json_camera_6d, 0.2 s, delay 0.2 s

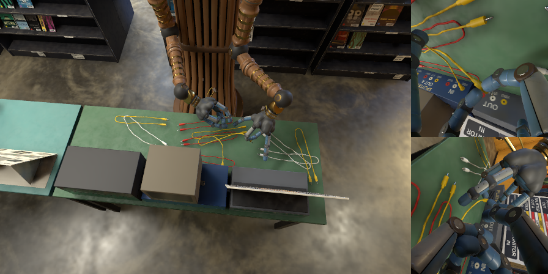R 111 -75 1289, 82 55 13, -24 55 -80, 0, tips 0 17 153, 19 0 179, 0 -25 111, -20 0 179. L 225 16 1283, -45 67 59, 70 -14 70, 6, tips 0 19 161, 116 0 176, 0 -6 161, -129 0 171. Base. Camera 2061, -3 -41 -91
{"right": {"position": [0.111, -0.075, 1.289], "rotation": [0.514, -0.628, -0.584, -0.240, 0.549, -0.801], "gripper": 0.000, "thumb": [0.000, 0.017, 0.153], "index": [0.019, 0.000, 0.179], "middle": [0.000, -0.025, 0.111], "ring": [-0.020, 0.000, 0.179]}, "left": {"position": [0.225, 0.016, 1.283], "rotation": [-0.550, -0.731, 0.403, 0.701, -0.143, 0.699], "gripper": 0.006, "thumb": [0.000, 0.019, 0.161], "index": [0.116, 0.000, 0.176], "middle": [0.000, -0.006, 0.161], "ring": [-0.129, 0.000, 0.171]}, "base": [0.000, 0.000, 0.000]}

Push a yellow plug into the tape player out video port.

{"right": {"position": [0.164, -0.055, 1.292], "rotation": [0.516, -0.627, -0.584, -0.241, 0.548, -0.801], "gripper": 0.000, "thumb": [0.000, 0.019, 0.152], "index": [0.019, 0.000, 0.178], "middle": [0.000, -0.026, 0.113], "ring": [-0.020, -0.001, 0.179]}, "left": {"position": [0.228, 0.005, 1.282], "rotation": [-0.401, -0.768, 0.500, 0.708, 0.087, 0.701], "gripper": 0.000, "thumb": [0.000, 0.013, 0.157], "index": [0.116, 0.000, 0.176], "middle": [0.000, 0.002, 0.154], "ring": [-0.129, 0.000, 0.171]}, "base": [0.000, 0.000, 0.000]}
